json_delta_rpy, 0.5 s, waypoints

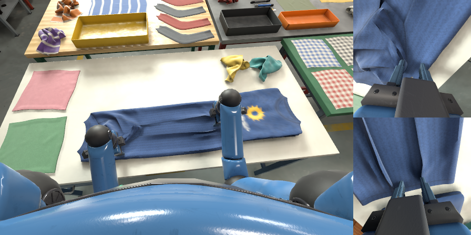R 463 -194 825, 12 1 -99, 99 10 12, 43. L 313 258 830, 12 3 -99, -93 -34 -13, 41. Base. Head 0 62. Camera 95 0 1536, 47 0 -88, 0 -100 0

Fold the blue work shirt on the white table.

{"right": {"position": {"x": -21.2, "y": -2.0, "z": 1.7}, "rotation": {"roll": 0.0, "pitch": 1.2, "yaw": 0.0}, "grip": 0.50}, "left": {"position": {"x": -21.3, "y": 2.1, "z": 1.1}, "rotation": {"roll": -0.9, "pitch": 1.7, "yaw": -3.9}, "grip": 0.50}, "base": {"forward": 0.2, "left": 0.1, "turn_left": 0.0}}
